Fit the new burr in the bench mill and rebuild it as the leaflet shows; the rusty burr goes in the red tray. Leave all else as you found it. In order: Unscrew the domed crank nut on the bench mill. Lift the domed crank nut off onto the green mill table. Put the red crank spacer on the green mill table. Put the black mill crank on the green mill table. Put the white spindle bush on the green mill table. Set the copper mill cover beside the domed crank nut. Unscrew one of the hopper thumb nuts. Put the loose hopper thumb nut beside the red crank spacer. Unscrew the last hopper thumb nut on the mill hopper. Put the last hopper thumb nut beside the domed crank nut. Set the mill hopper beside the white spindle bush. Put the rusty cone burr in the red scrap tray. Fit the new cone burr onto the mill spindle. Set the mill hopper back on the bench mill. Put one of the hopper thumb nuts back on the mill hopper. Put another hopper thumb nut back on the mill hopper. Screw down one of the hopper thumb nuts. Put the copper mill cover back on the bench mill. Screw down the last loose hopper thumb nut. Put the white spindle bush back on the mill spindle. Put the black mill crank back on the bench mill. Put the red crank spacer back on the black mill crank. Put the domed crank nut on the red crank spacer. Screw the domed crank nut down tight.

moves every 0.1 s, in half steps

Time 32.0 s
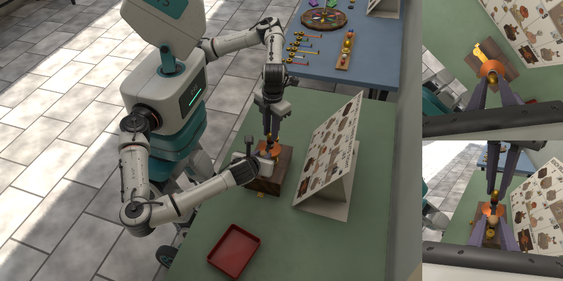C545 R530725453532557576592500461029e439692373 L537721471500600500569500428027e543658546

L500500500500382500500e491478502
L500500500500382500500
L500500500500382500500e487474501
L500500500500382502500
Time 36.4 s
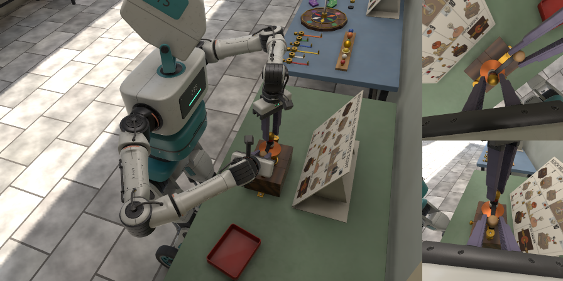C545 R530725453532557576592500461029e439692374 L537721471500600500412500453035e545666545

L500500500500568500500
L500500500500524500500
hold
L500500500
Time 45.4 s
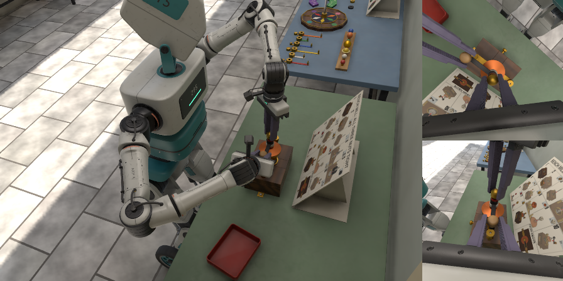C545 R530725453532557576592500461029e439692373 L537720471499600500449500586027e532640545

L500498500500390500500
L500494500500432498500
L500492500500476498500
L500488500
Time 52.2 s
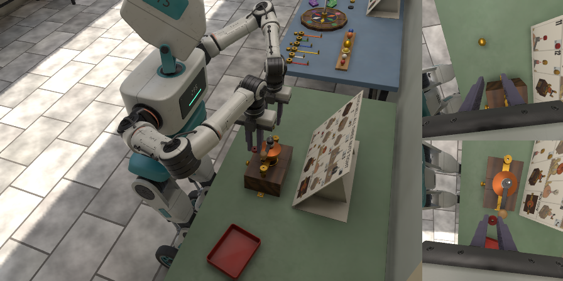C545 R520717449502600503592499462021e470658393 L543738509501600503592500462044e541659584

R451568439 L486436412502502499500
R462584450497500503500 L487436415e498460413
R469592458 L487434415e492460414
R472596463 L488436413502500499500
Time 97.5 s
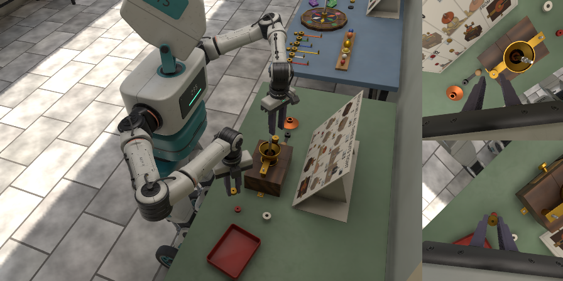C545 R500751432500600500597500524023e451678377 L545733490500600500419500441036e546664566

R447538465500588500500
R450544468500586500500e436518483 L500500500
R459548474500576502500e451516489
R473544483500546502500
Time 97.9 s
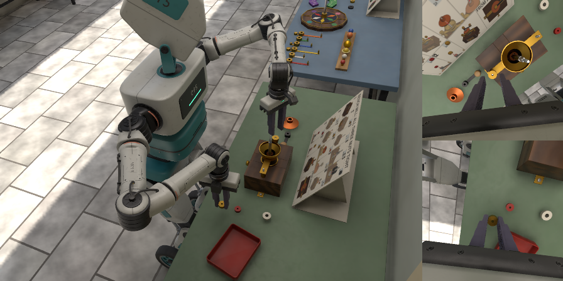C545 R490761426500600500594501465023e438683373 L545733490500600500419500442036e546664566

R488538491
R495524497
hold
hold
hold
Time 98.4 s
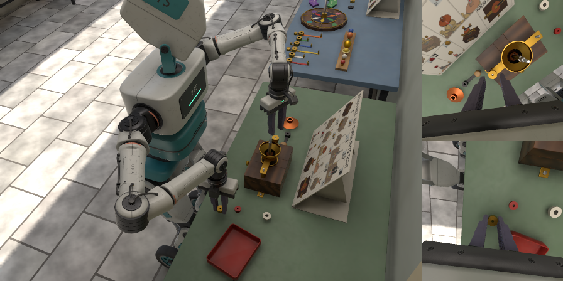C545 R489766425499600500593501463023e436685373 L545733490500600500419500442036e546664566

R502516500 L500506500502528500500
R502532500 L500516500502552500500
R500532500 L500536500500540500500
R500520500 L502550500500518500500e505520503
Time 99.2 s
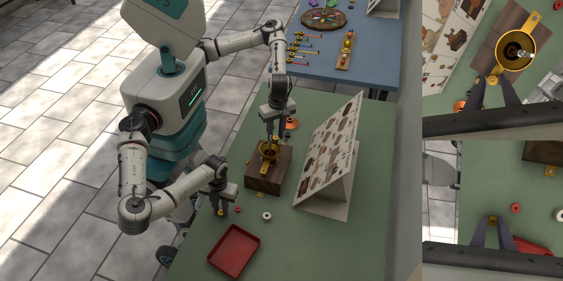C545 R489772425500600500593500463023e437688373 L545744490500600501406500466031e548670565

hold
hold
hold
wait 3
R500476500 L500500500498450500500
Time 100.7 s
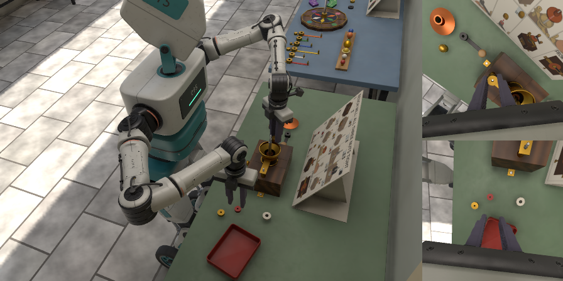C545 R504744417500600501593500463032e442678374 L545744490500600500556500417023e546664564

L502500500500382500500
L501500502500382500500e495482497
L501500502500382500500
L501500502502382500500e493480494
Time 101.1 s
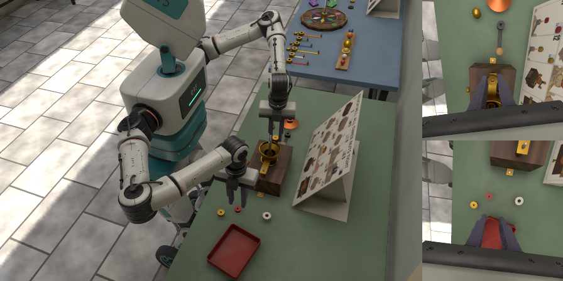C545 R504744417500600500593500463032e442677374 L545744490500600500600500492023e545660564

L500498502502382500500
L500498502500382500500e491478494
L500498502500382500500
L500498502500382500500e490476491
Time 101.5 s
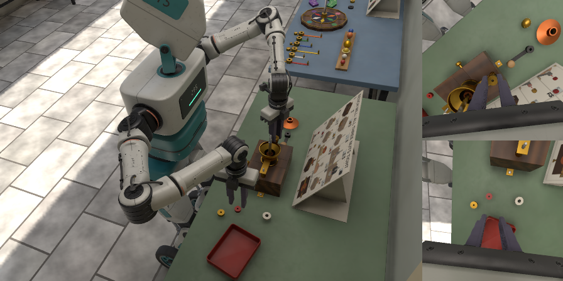C545 R504744417500600500593500463032e442677374 L545744490500600500568500573023e543656563

L500498502500382502500
L500498502500382502500e488474491
L500498500500382500500
L500498500500382500500e484470488
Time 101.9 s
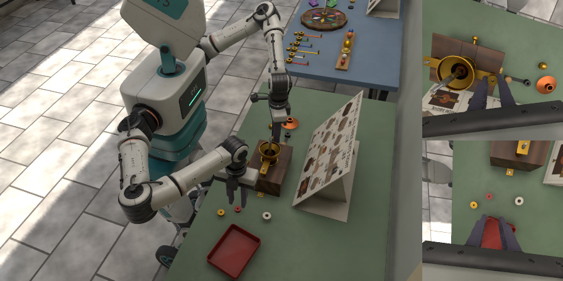C545 R504744417500600500593500463032e442677374 L545744490500600500486500599023e541650561

L500498500500382500500
L500498500500382500500e483470486
L500498500500390500514
L500498500500432500509
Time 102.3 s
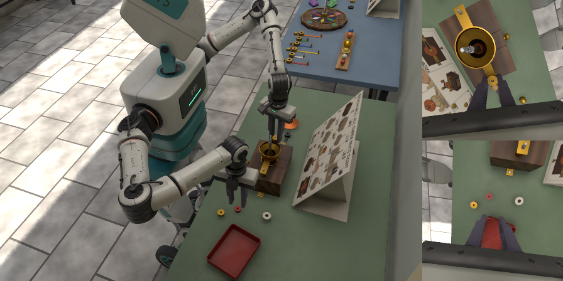C545 R504744417500600500593500463032e442677374 L545744490500600500418500557023e537644558

L500498500500476500500
hold
L500500500500508500500
L500500500500550500500e507510506
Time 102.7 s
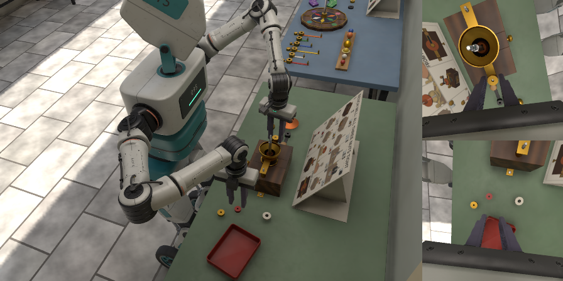C545 R504744417500600500593500463032e442677374 L545744490500600500419500559032e537644558

L500502502500596500500
L500502502500616500500e517528514
L500500500500618500500
L500500498500618500500
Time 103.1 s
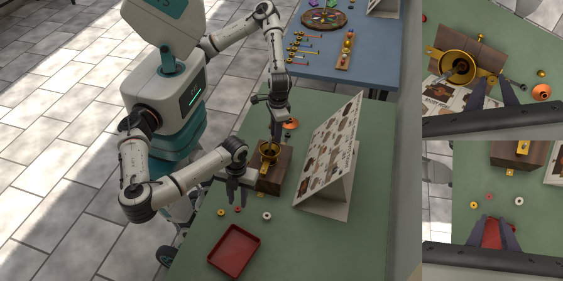C545 R504744417500600500593500463032e442677374 L545744490500600499492501600032e540649561

L500500500502616500500e513526507
L500500500502616500500
L500500500500618500500e509520506
L502500500500618500500
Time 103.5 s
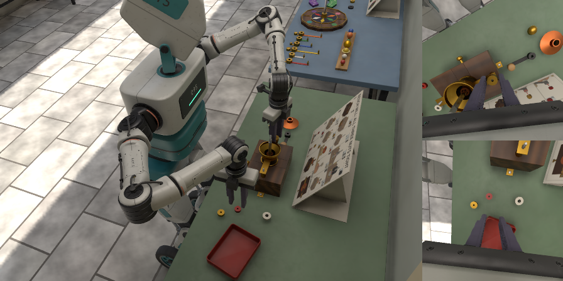C545 R504744417500600500593500463032e442677374 L545744490500600500573500569032e543655562

L500500500500618500500e507520506
L500502500500618500500
L498500500500618500500e507518506
L500500500500618500500
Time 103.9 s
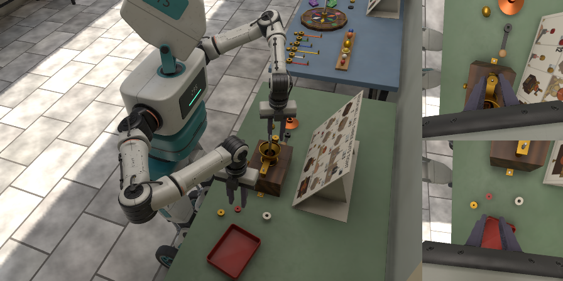C545 R505744417500600500593500463032e442677374 L545744490500600500599500486032e545660563

L500500500500618500500e506516501
L500502500500618500500
L500500500498618500500
L500500502500618500500e503512503
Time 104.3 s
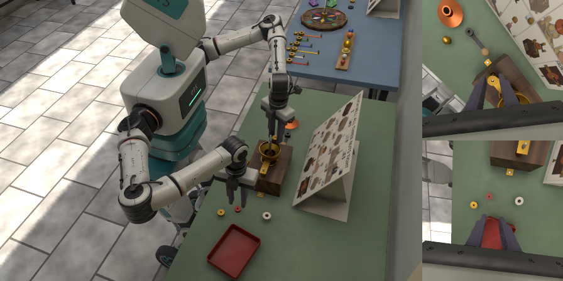C545 R504744417500600500593500463032e442677374 L545744490500600500551500414032e546664564

L500500500500618500500
L500500500500618500500
L500500500500616500500e503514503
L500500500498616500500
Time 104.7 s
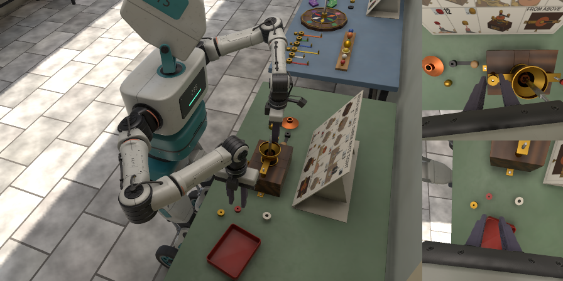C545 R504744417500600500593500463032e442677374 L545744490500600500465500406032e547667565

L500500500498618500500e502510500
L500500500500618500500
L500500500500610500481
L500502500500568500500
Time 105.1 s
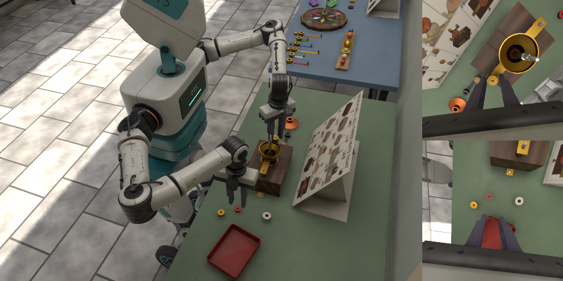C545 R504744417500600500593500463032e442677374 L545744490500600500408500462032e548670565

L500500500500524500500
hold
hold
hold
L500500500500492500500e498492500
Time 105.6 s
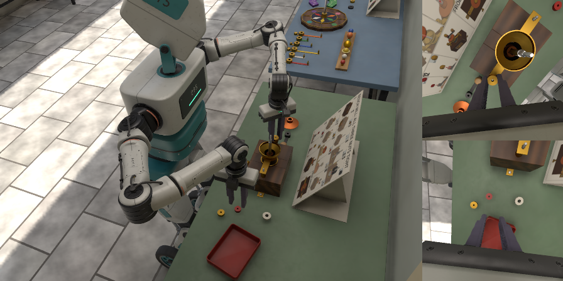C545 R504744417500600500593500463032e442677374 L545744490500600500406500466023e548671565

L500500500500450500500e498490500
L500500500500406500500
L502500500500386500500e497484497
L502500500500382500500
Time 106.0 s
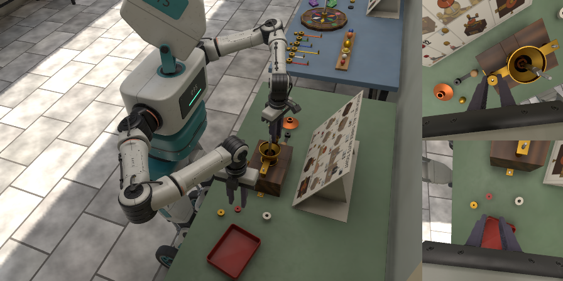C545 R504744417500600500593500463032e442677374 L545744490500600500441500420023e547668565

L502500500500382500500
L502500500500382500500e496484499
L502500500500382500500
L502500500500382500500e495482497
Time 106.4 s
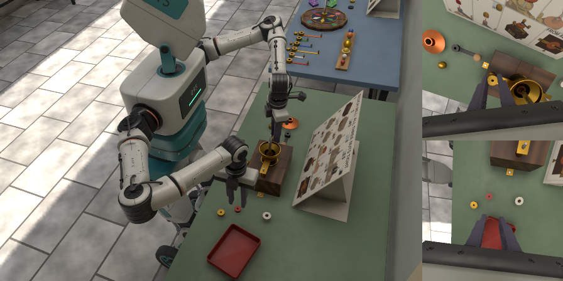C545 R504744417500600500593500463032e442677374 L544744490500600500526500403023e547665565

L502500500500382500500
L502500500502382500500e495482497
L501500502502382500500
L501498502502382500500e495482497
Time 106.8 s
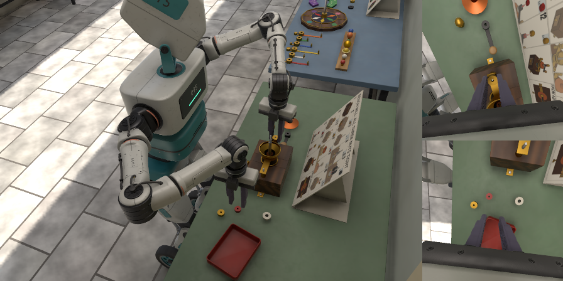C545 R504744417500600500593500463032e442677374 L545744490500600500592500460023e545662564

L501498502502382500500
L500498502502382500500e491476494
L500498502502382500500
L500498502502382500500e491476494
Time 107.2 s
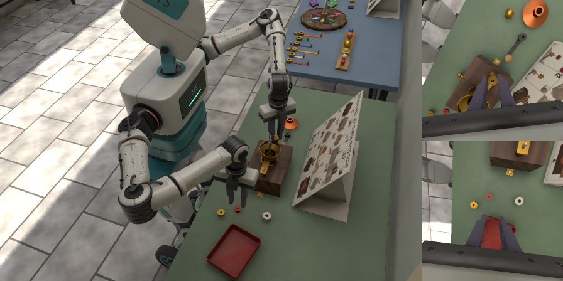C545 R504744417500600500593500463032e442677374 L545744490500600500589500546023e544657563

L500498502500382500500
L500498502500382500500e490474491
L500498502500382500500
L500498502500382500500e486472490
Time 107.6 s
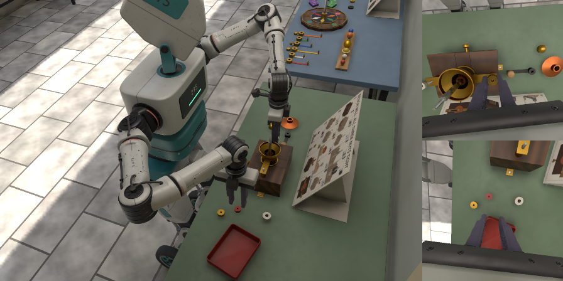C545 R504744417500600500593500463032e442676374 L545744490500600500519500598023e542652561

L500498500500382500500
L500498500500382500500e484472488
L500498500500382500500
L500498500500390500514e482472488
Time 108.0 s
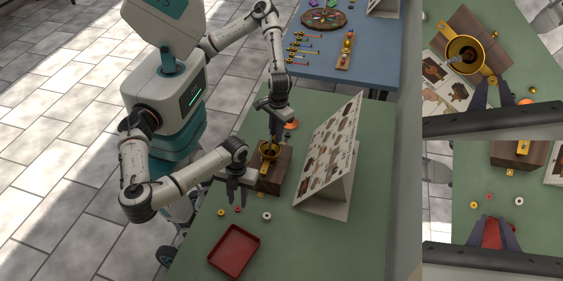C545 R504744417500600500593500463032e442677374 L545744490500600500435500576023e539646559

L500498500500432500509
L500498500500476500500
hold
hold
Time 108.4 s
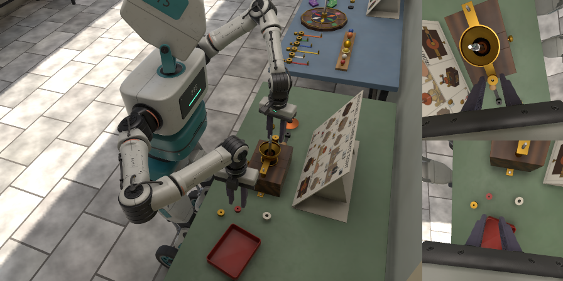C545 R504744417500600500593500463032e442677374 L545743490500600500415500553032e537644558

hold
hold
hold
L500502500500550500500
L500502500500600500500e516524512
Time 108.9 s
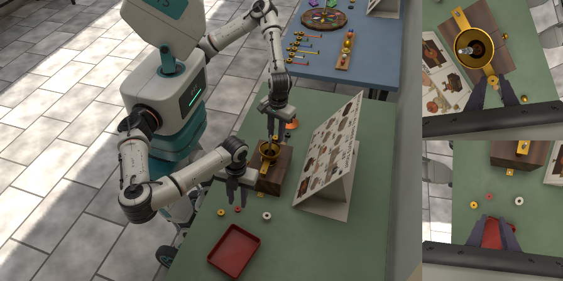C545 R504744417500600500593500463032e442677374 L545744490500600500432500573032e538645558

L500500500500616500500
L498500500500618500500e516526512
L500500500500618500500
L500500500500618500500e512526509
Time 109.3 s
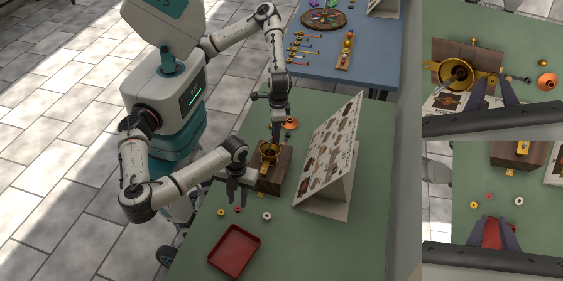C545 R504744417500600500593500463032e442677374 L545744490500600500514500599032e541651561

L500502500500618500500
L500500500500618500500e509522506
L502500500500618500500
L500500500500618500500
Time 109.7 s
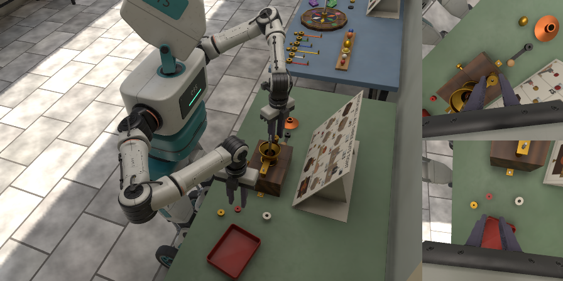C545 R504744417500600500593500463032e442677374 L545744490500600500586501551032e544657563

L500500500500616498500e508518502
L500500500500616498500
L500502500500618500500e506516501
L500502500500618500500
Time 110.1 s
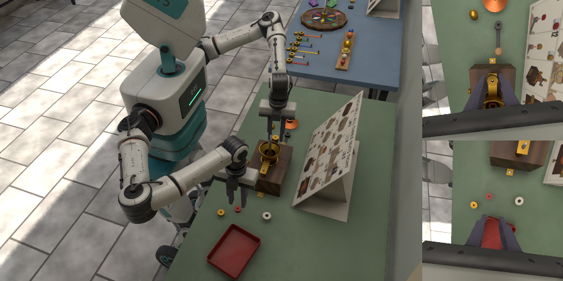C545 R504744417500600500593500463032e442677374 L545744490500600500594500465032e545661564

L500500500500618500500
L500500500500618500500e504514501
L500500500500618500500
L500500500500618500500
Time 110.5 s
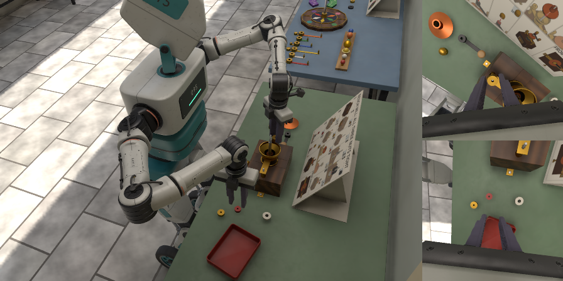C545 R504744417500600500593500463032e442677374 L545744490500600500531500405032e546665564

L500500500500618500500e503514503
L500500500498618500500
L500500500498618500500e502510500
L500502500500618500500
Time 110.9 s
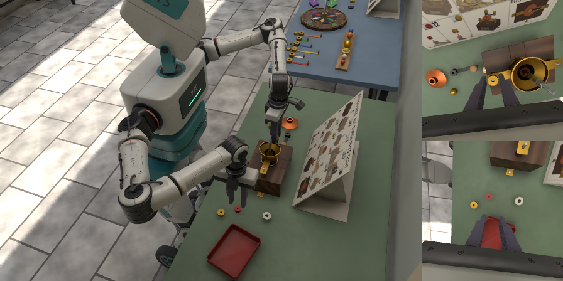C545 R504744417500600500593500463032e442677374 L545744490500600500445500417032e547668565

L500500500500618500500
L500500500500608500481e502510500
L500500500500568500500
L500500500500524500500
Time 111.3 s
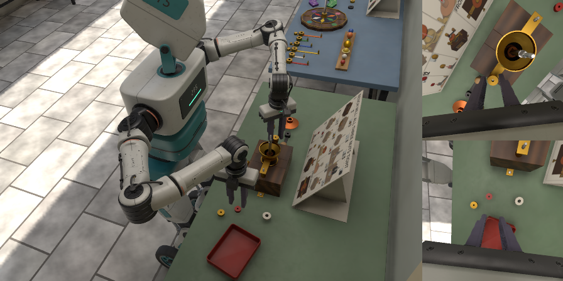C545 R504744417500600500593500463032e442677374 L545744490500600500406500466026e548670565

hold
hold
hold
L500500500500492500500
L500500500500450500500
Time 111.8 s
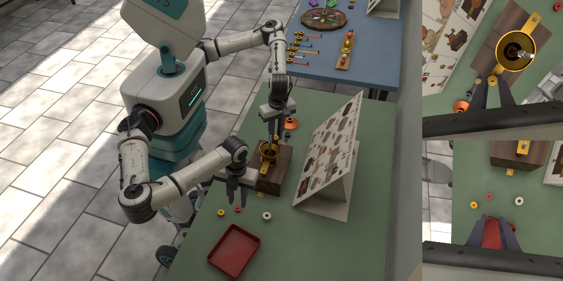C545 R504744417500600500593500463032e442677374 L545744490500600500407500464023e548670565

L500500500500406500500e498488501
L500500500500386500500
L500500500500382500500e497484497
L502500500500382500500
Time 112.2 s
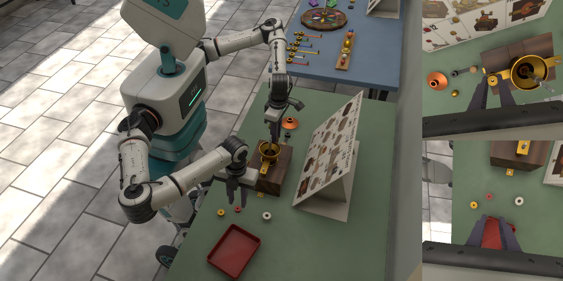C545 R504744417500600500593500463032e442677374 L545744490500600500460500408023e547668565

L502500500500382500500
L502500500500382500500e496484499
L502500500500382500500
L502500500500382500500e495482497
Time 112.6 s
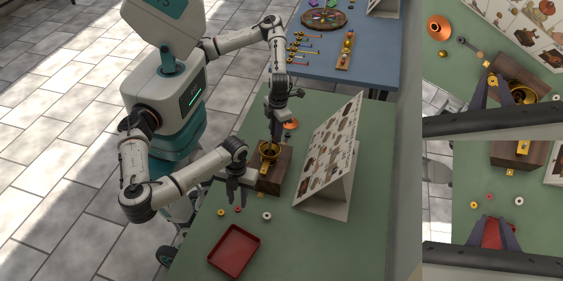C545 R504744417500600500593500463032e442677374 L545744490500600500547500412023e546665565

L502500500500382500500
R500500500 L502500500500382500500e495482497
L500500500500382500500
L500500500500382500500e493480494
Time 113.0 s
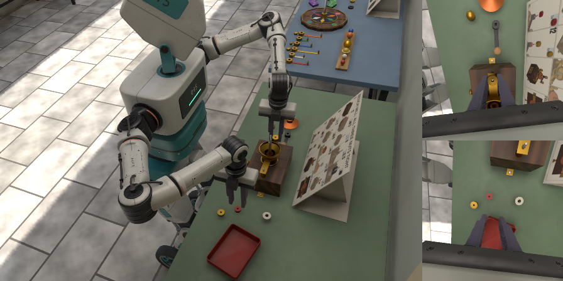C545 R504744417500600500593500463032e442677374 L545744490500600500598500481023e545661564

L500500502502382500500
L500500502502382500500e491478494
L500500502500382500500
L500500500500382500500e491476494
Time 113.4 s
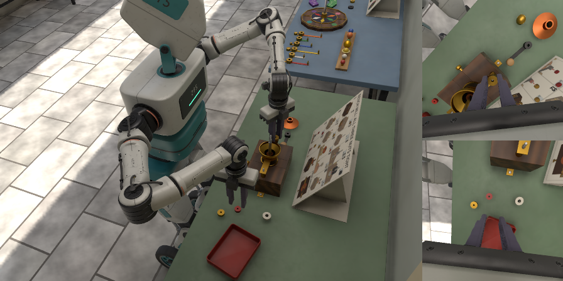C545 R504744417500600500593500463032e442677374 L545744490500600500576500565023e544656563

L500500500500382500500
L500500500500382500500e488474491
L500500500500382502500
L500500500500382500500e486474490
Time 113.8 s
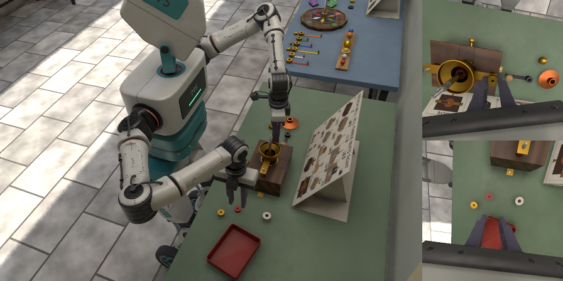C545 R504744417500600500593500463032e442677374 L545744490500600500496500600023e541651561

L500500500500382500500
L500500500500382500500e484470488
L500500500500390500514
L500500500500432500509
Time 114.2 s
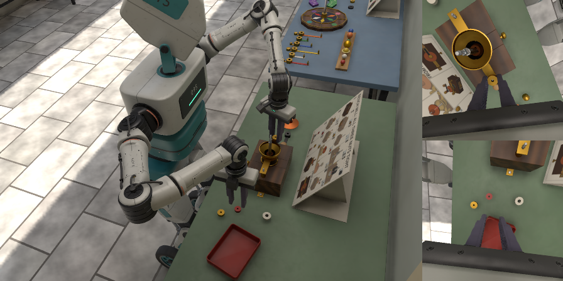C545 R504744417500600500593500463032e442677374 L545744490500600500421500561023e538645558

hold
L500500500500498500500
L500500500500508500500
L500500500500550500500e505510505
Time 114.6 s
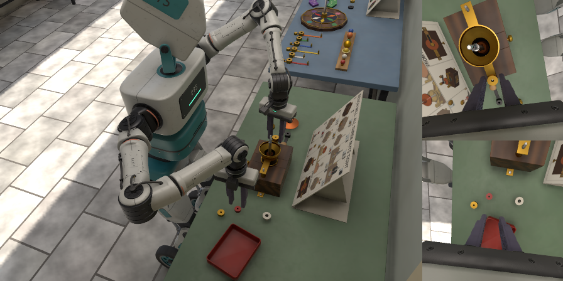C545 R504744417500600500593500463032e442677374 L545744490500600500416500555032e538645558

L500500500500594500500
L500500500500614500500e515526514
L500500500500618500500
L500500500500618500500e514526510
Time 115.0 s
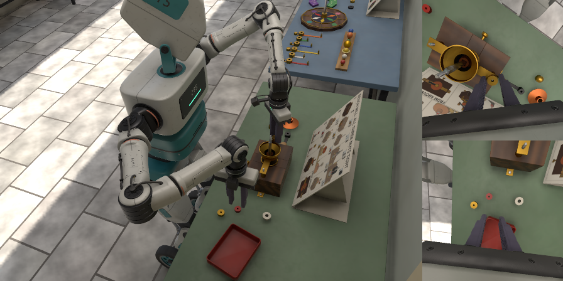C545 R504744417500600500593500463032e442677374 L545744490500600500481500598032e541650561

L500500500500618500500
L500500500500618500500e511524507
L500500500500618500500
L500500500500618500500e509520506
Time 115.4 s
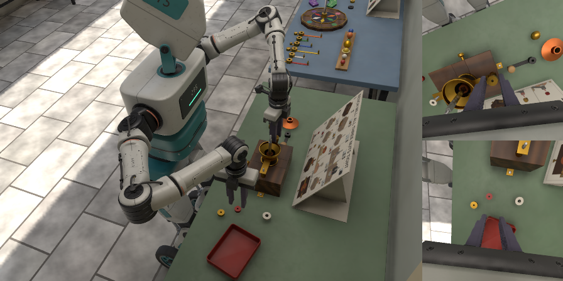C545 R504744417500600500593500463032e442677374 L545744490500600500565500576032e543656563

L500500500500618500500
L500500500500618500500
L502500500500616500500e505518503
L500500500500616500500
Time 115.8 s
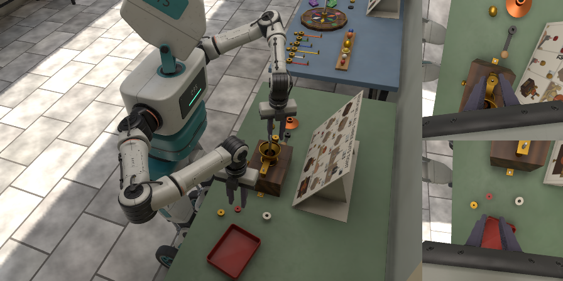C545 R504744417500600500593500463032e442677374 L545744490499600500600501498032e545660564

L500500500500618498500e505516503
L500502500500618498500
L500500500500618500500e504512501
L500500500500618500500
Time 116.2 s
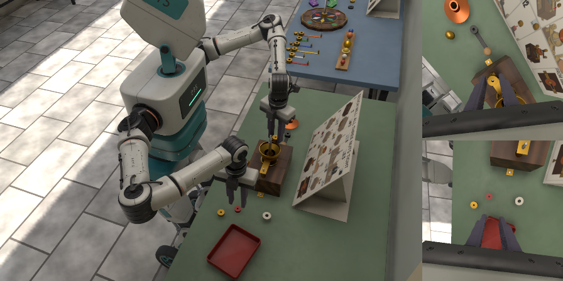C545 R504744417500600500593500463032e442677374 L545744490500600500560500420032e546664564

L500500500500618500500
L500502500500618500500e503514503
L502500500500618500500
L500500500500618500500
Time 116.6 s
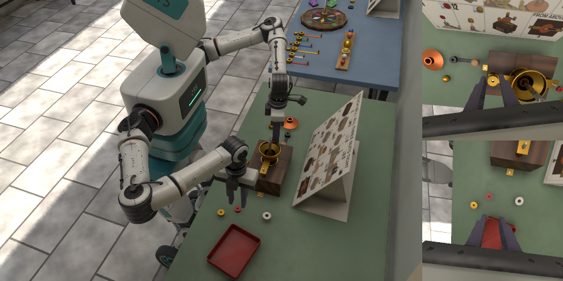C545 R504744417500600500593500463032e442677374 L545744490500600500475500403032e547667565

L498500500500618500500e503512503
L500500500500618500500
L500500500500610500481e501508502
L500500500500568502500
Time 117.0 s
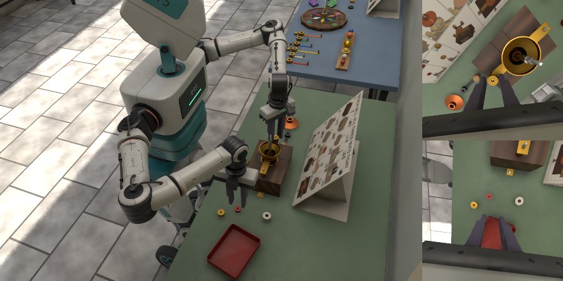C545 R504744417500600500593500463032e442677374 L545744490500600500410500457032e548670565

hold
L500500500500502500500
hold
hold
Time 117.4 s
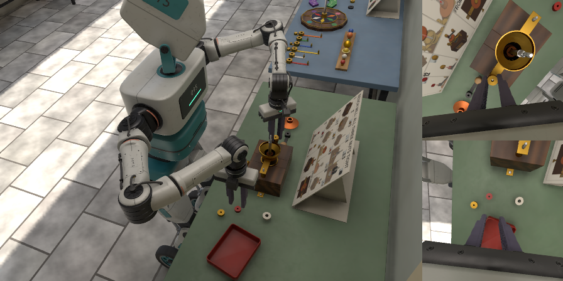C545 R504744417500600500593500463032e442677374 L545743490500600500406500466023e548670565

hold
hold
L500500500500450500500
L500500500500400500500e498488501
L500500500500384500500
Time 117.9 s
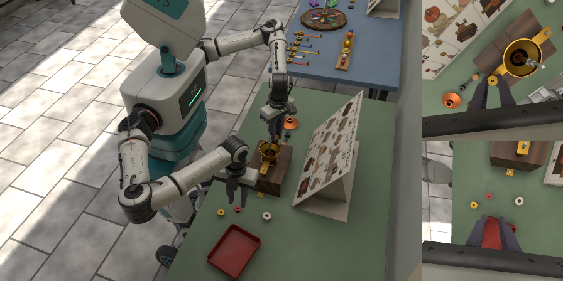C545 R504744417500600500593500463032e442677374 L545743490500600500425500434023e548669565

L502500500500384500500e497486497
L502500500500382500500
L502500500500382500500e497484497
L502500500500382500500
